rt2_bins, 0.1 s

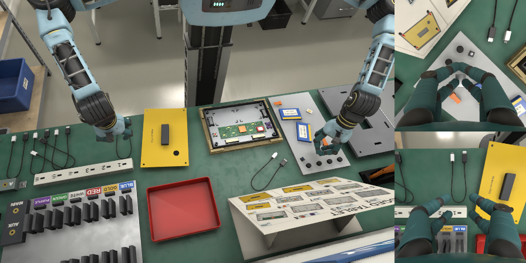R 362 -422 941, -25 -1 -97, -2 100 0, 31, tips 19 -24 131, 19 24 131, -19 24 131, -19 -24 131. L 510 286 873, 18 -19 -97, -74 -67 0, 0, tips 19 2 129, 19 -7 130, -19 -9 132, -19 11 132. Base. Camera 797 -270 1631, -49 14 -86, 20 98 5

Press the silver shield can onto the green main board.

0 128 128 128 128 128 128 183 128 128 128 128 128 128 128 128 128 128 128 128 128 128 131 128 128 128 255 128 128 128 128 128 128 128 128 128 128 128 128 128 128 128
